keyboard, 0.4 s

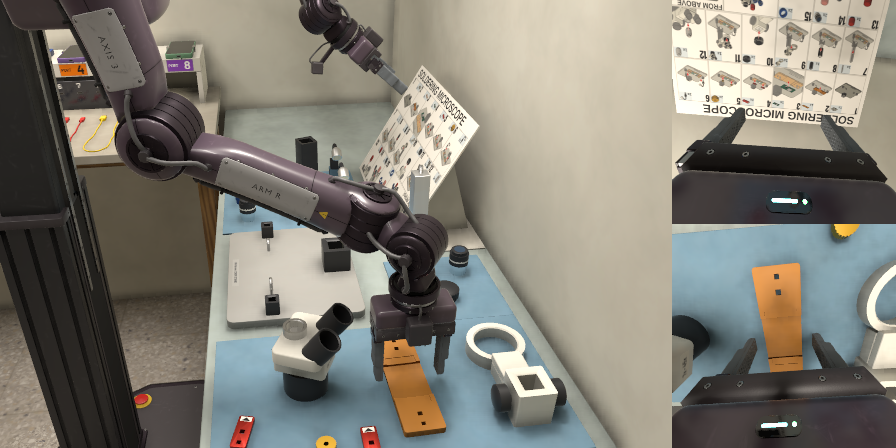R 102 624 679, 0 100 0, 99 0 15, 80. L 120 371 1278, 74 67 10, -13 0 99, 110. Base. Camera 655, 0 49 87, 100 1 0

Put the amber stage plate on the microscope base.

R> a1 s1
